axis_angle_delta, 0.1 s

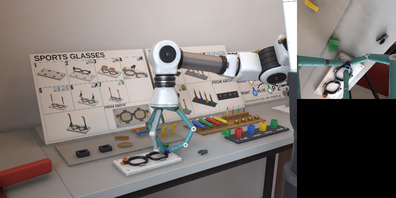R 366 100 -7, -16 9 -98, -99 -1 16, 24, tips 0 -17 166, 17 9 167, -17 9 167. Camera -278 584 369, 81 -54 -24, -55 -83 0

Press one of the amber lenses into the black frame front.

position: 0.1 0.1 0.4; gripper: 2.5; thumb: 0.0 -0.2 0.1; index: 0.1 0.1 0.0; middle: 0.0 0.1 0.1
